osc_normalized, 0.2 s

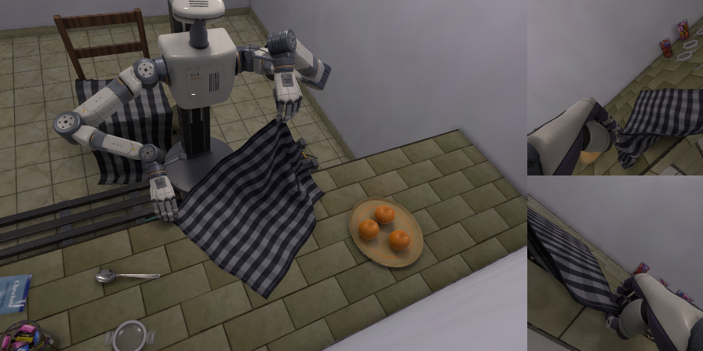R 610 -278 1, 53 0 -85, 85 0 53, 23, tips 16 31 123, 21 68 124, 4 71 125, -12 67 122, -27 69 109. L 568 105 330, 20 -3 -98, -96 17 -20, 0, tips 13 -45 124, 21 -50 126, 4 -52 126, -12 -47 122, -27 -49 109. Camera 1170 -318 1044, -47 33 -82, 40 91 13

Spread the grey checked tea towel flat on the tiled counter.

[-0.009, 0.001, 0.009, 0.000, 0.000, 0.000, 0.52, -0.004, -0.016, 0.014, 0.000, 0.008, 0.007, 0.000, -0.009, 0.005, 0.000, -0.014, 0.000, 0.000, -0.015, 0.000, 0.000, 0.000, 0.000, 0.000, 0.000, 0.000, 1.00, 0.000, 0.000, 0.000, 0.000, 0.000, 0.000, 0.000, 0.000, 0.000, 0.000, 0.000, 0.000, 0.000, 0.000, 0.000]
